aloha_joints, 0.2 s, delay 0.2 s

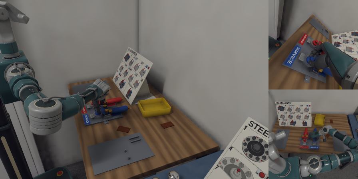R joints 93 88 -104 124 114 -52 -52, 376 -221 936, 3 5 -100, 24 97 6, 10, tips 15 32 125, 24 57 125, 6 58 126, -10 42 56, -22 42 51. Torso joints 680. Base. Camera 51 -1087 1530, 49 74 -46, 83 -56 -1
[1.627, 1.536, -1.811, 2.167, 1.994, -0.902, -0.913, 0.11, 0.015, 0.032, 0.125, 0.024, 0.057, 0.125, 0.006, 0.058, 0.126, -0.010, 0.042, 0.056, -0.022, 0.042, 0.051, 0.680, 0.000, 0.000, 0.000]

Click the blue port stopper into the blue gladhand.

[1.692, 1.525, -1.722, 2.195, 2.013, -1.015, -0.796, 0.20, 0.015, 0.026, 0.125, 0.024, 0.064, 0.125, 0.006, 0.065, 0.126, -0.010, 0.042, 0.057, -0.022, 0.041, 0.052, 0.680, 0.000, 0.000, 0.000]
